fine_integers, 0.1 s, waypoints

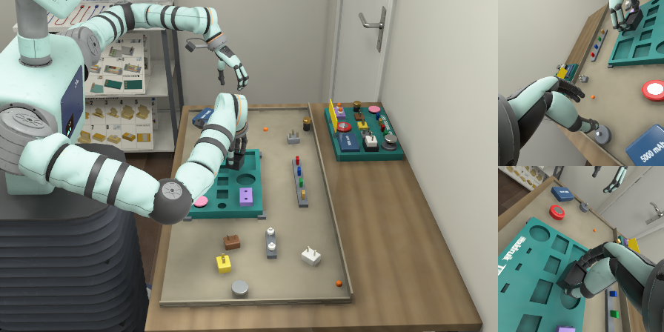R 491 48 888, -9 -9 -99, 34 94 -11, 41, tips 13 10 105, 17 63 106, 3 63 105. L 481 345 948, 0 0 -100, -85 53 0, 49, tips 13 -8 105, 18 -70 106, 4 -70 106. Base. Camera 513 -1069 1670, 1 81 -59, 100 -2 -1
49127,4799,88819,-5307,-30224,1565,4072,1264,977,10451,1735,6273,10556,328,6345,10537,48110,34463,94848,-15290,27420,11,4917,1282,-836,10483,1807,-6985,10559,368,-7041,10574,0,0,0

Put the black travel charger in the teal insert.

46715,10107,88703,-1945,-30426,1595,2703,1369,2997,10142,1697,4942,10293,350,5632,10373,48105,34348,94820,-15337,27391,-23,4932,1295,-813,10480,1805,-6913,10558,273,-7097,10573,-28,76,8
